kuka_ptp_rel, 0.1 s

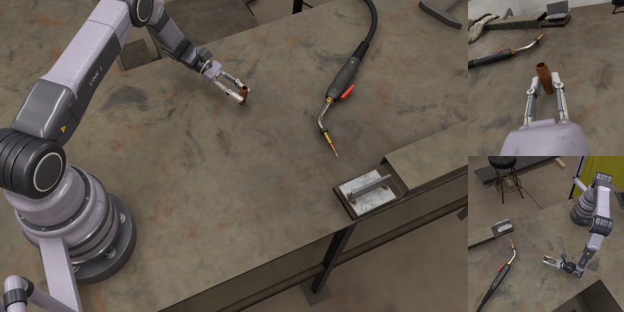R joints -45 80 76 -72 74 -24, 459 203 56, 53 -76 -37, -82 -57 0, 20. Camera 185 -458 919, 18 49 -85, 91 -40 -4

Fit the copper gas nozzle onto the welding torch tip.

PTP_REL {A1 2.18, A2 -2.45, A3 1.93, A4 1.72, A5 -3.26, A6 -1.09}
GRIP(0.2)
